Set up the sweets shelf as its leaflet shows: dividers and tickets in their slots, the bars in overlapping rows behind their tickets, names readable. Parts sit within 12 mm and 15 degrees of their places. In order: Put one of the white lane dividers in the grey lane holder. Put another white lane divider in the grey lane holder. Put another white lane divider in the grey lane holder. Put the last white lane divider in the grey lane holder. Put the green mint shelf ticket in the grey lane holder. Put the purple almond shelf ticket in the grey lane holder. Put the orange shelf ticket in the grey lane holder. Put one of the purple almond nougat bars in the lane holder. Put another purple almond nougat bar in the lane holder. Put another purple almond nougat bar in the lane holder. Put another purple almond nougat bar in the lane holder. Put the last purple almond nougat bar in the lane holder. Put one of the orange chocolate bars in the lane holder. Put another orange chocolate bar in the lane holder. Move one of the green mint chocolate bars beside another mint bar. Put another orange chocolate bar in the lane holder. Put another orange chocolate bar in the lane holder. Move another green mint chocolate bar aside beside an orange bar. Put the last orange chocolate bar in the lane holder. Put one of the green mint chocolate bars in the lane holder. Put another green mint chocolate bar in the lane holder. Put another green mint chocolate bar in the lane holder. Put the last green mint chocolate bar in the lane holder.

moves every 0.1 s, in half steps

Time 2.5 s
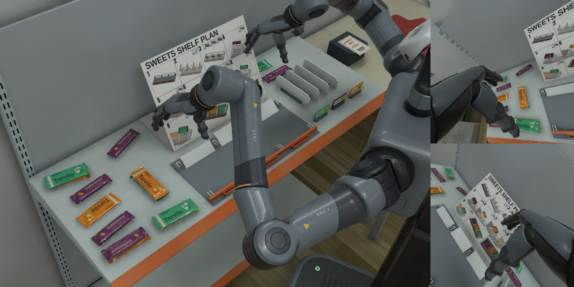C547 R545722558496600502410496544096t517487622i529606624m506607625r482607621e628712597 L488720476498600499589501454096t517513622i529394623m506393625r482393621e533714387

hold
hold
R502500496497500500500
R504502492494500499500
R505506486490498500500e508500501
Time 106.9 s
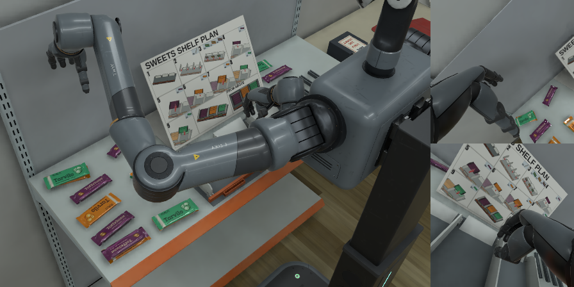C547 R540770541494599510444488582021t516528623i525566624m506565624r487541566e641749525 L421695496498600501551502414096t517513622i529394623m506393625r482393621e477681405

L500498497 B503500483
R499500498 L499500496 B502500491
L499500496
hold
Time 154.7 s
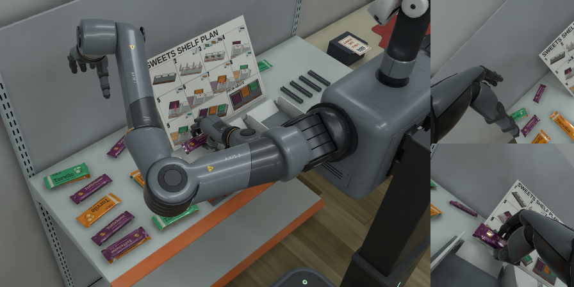C547 R498774518467585540444448565029t517524623i526569625m506569624r487542557e612749510 L434696490498600501550502413096t517513622i529394623m506393625r482393621e484679394

hold
R500502500
hold
hold
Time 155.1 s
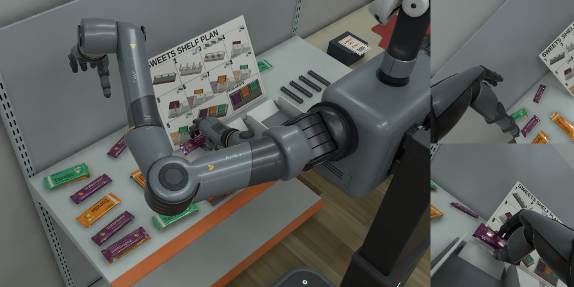C547 R497775517465585540445447564029t517524623i526569625m506569624r487542557e611749509 L435695491498600501550502413096t517513622i529394623m506393625r482393621e484679395

R500518497497498500500
R502538496496496501500
R505546496496496501500
R504544499
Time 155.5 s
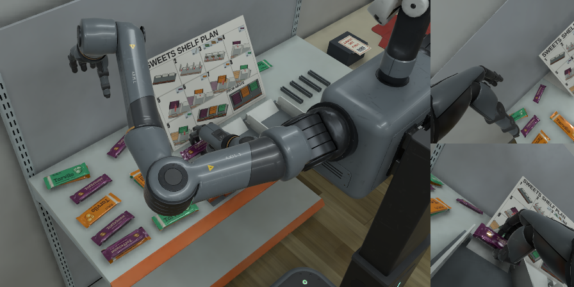C547 R497783516464585537443448564029t517524623i526569625m506569624r487542557e612749509 L435695491498600501550502413096t517513622i529394623m506393625r482393621e484679395

R502534499
R499524498
R499512498
hold
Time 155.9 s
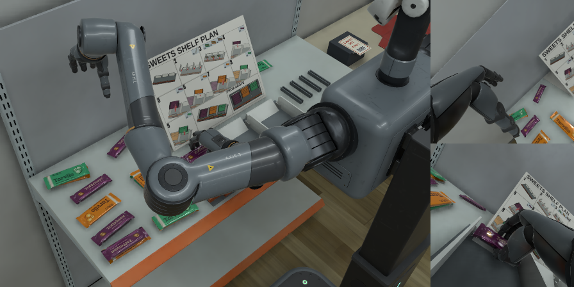C547 R497787516464585537443448564029t517524623i526569625m506569624r487542557e612749509 L434695491498600501550502413096t517513622i529394623m506393625r482393621e484679395

hold
R501500502
hold
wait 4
Rt501508499i500495499m500496499
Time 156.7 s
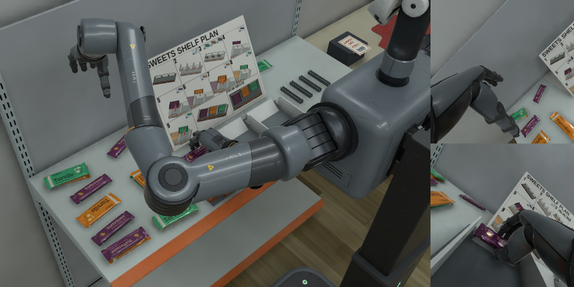C547 R497787516464585537443448564029t517524623i526569625m506569624r487542557e612749509 L435695491498600501550502413096t517513622i529394623m506393625r482393621e484679395

Rt501500500i500499500m500499500
R502502499t500499500i500501500m500501500
Rt500499500i500502500m500502500
R502500496t500499500i500503500m500503500
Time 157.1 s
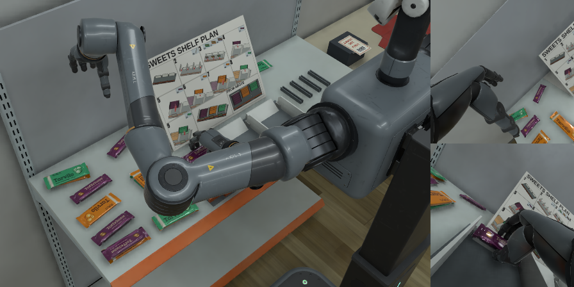C547 R497787516464585537443448564033t517521624i526571625m506571624r487542557e612749509 L434695491498600501550502413096t517513622i529394623m506393625r482393621e484679395

R503500497t500498500i500503500m500503500
R503500497t500495500i501505500m500504500r500499504
Rt500497500r500499505
R502498499m500502500r500499505
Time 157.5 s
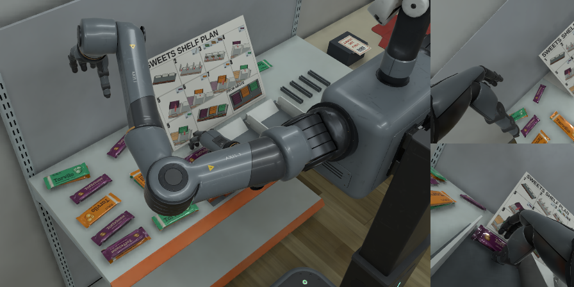C547 R498787515464585537443448564042t517517624i526576625m506575625r487541561e612749509 L435695491498600501550502413096t517513622i529394623m506393625r482393621e484679395

R503498497m500501500r500499506
R505500496
R505500496
hold
